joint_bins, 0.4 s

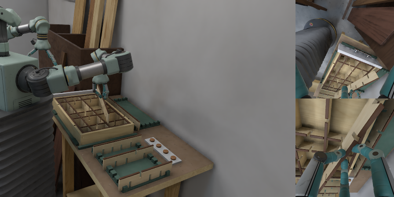R joints 111 42 -110 111 -114 99 -98, 477 -224 145, 7 -9 -99, 69 -72 11, 21, tips 0 -6 144, 22 12 148, -22 12 147. L joints 103 43 -76 108 -126 138 43, 445 210 265, 0 -1 -100, 89 45 0, 142, tips 0 109 127, 95 -55 129, -95 -55 129. Torso joints 376. Base. Camera -691 -1046 715, 85 38 -37, 44 -89 11

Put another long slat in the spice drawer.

129 130 125 134 129 120 95 11 128 128 128 128 128 128 128 128 128 128 128 128 128 128 128 128 255 128 128 128 128 128 128 128 128 128 128 128 128 128
